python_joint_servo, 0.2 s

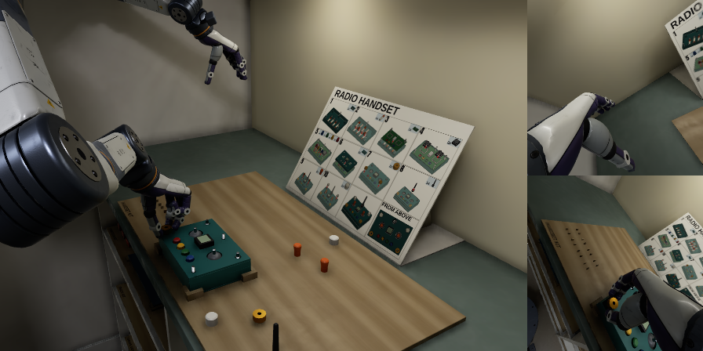R joints -5 60 -51 132 1 -51 50, 304 -187 66, 0 -1 -100, 90 43 -1, 23, tips 14 28 125, 24 65 125, 6 66 126, -10 40 61, -21 39 56. L joints 94 37 -107 90 -122 56 -113, 664 166 269, 0 0 -100, -100 1 0, 96, tips 15 12 123, 21 -106 124, 4 -106 125, -13 -106 122, -28 -104 102. Torso joints 890. Base. Camera 21 -934 509, 53 75 -39, 82 -58 0
right.servo_j([-0.095, 1.050, -0.888, 2.300, 0.013, -0.885, 0.867])
right.gripper.move(0.023)
right.move_thumb(0.014, 0.028, 0.125)
right.move_index(0.024, 0.065, 0.125)
right.move_middle(0.006, 0.066, 0.126)
right.move_ring(-0.010, 0.040, 0.061)
right.move_little(-0.021, 0.039, 0.056)
left.servo_j([1.635, 0.646, -1.865, 1.568, -2.129, 0.972, -1.980])
left.gripper.move(0.096)
left.move_thumb(0.015, 0.012, 0.123)
left.move_index(0.021, -0.106, 0.124)
left.move_middle(0.004, -0.106, 0.125)
left.move_ring(-0.013, -0.106, 0.122)
left.move_little(-0.028, -0.104, 0.102)
torso.move(0.890)
base.move(0.000, 0.000, 0.000)

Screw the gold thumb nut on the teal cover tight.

right.servo_j([0.172, 1.182, -1.090, 2.230, 0.431, -0.599, 0.361])
right.move_thumb(0.014, 0.027, 0.125)
right.move_index(0.024, 0.066, 0.125)
right.move_ring(-0.010, 0.040, 0.063)
right.move_little(-0.021, 0.039, 0.058)
left.servo_j([1.635, 0.648, -1.865, 1.570, -2.129, 0.972, -1.979])
